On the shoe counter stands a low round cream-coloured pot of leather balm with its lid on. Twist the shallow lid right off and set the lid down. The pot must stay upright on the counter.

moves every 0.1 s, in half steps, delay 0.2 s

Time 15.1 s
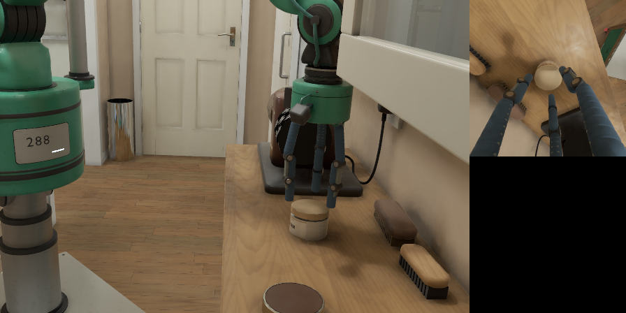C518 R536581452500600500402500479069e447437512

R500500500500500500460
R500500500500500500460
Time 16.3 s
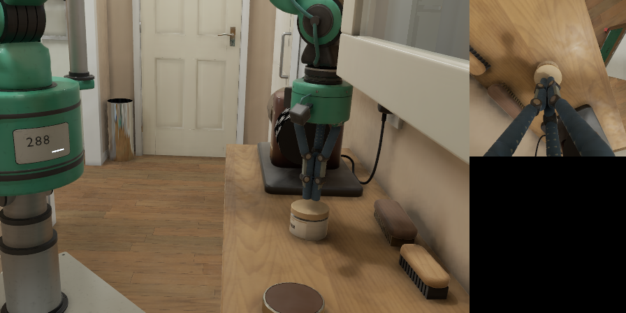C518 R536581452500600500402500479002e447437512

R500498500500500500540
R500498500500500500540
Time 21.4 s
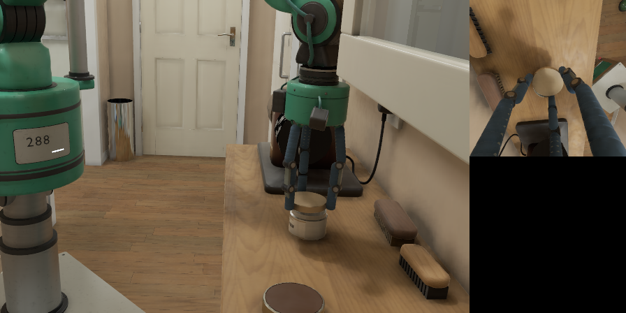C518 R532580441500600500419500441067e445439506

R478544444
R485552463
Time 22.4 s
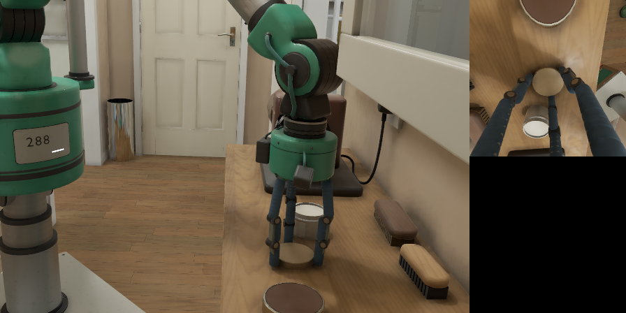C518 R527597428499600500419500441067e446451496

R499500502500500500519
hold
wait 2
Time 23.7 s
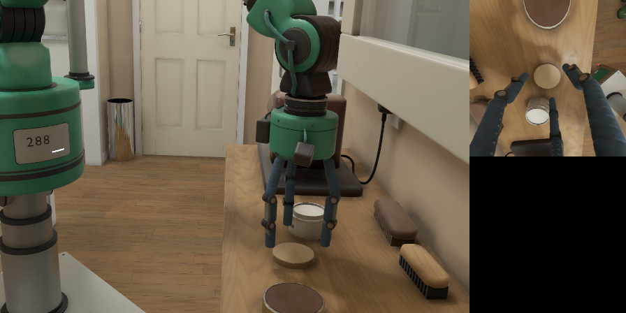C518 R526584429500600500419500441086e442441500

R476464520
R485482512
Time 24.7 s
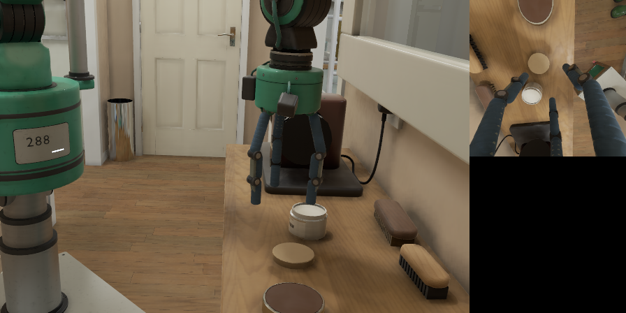C518 R520573434499600500419500441086e437433504

hold
hold
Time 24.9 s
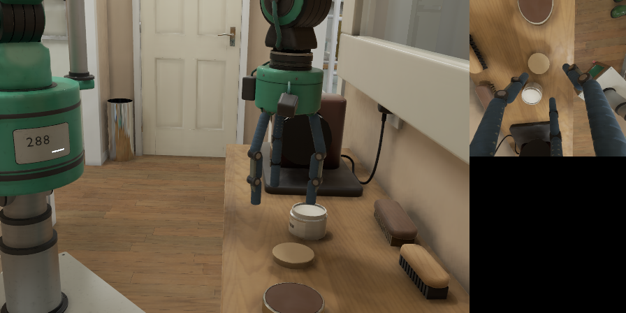C518 R520573434499600500419500441086e437433504

hold
hold
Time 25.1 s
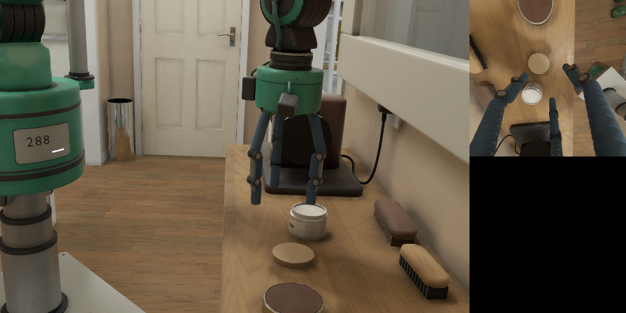C518 R520573434499600500419500441086e437433504

hold
hold
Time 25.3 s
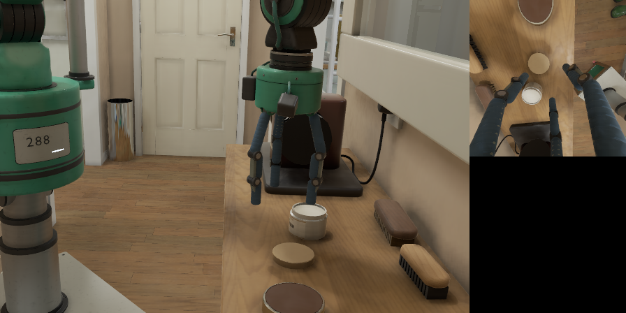C518 R520573434499600500419500441086e437433504

done
